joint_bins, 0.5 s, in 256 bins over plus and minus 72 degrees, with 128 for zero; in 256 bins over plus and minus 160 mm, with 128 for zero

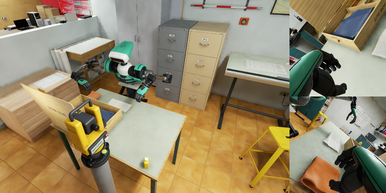R joints 53 86 -37 105 145 -76 -80, 432 -269 898, -1 39 -92, -1 92 39, 40, tips 14 20 124, 21 74 125, 4 74 125, -13 74 122, -28 76 109. L joints 119 98 -76 110 107 -78 -14, 455 409 1003, 3 -2 -100, -88 47 -3, 41, tips 15 -19 124, 21 -74 125, 4 -75 125, -12 -75 122, -28 -78 109. Torso joints 141. Base. Camera 1440 989 1862, -71 -39 -59, -47 88 -1

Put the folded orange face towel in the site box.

146 113 131 143 91 118 169 106 128 128 128 128 128 128 128 128 128 128 128 128 128 128 128 128 128 128 128 128 128 128 108 128 128 128 128 128 128 128 128 128 128 128 128 128 128 128 128 128 128 128
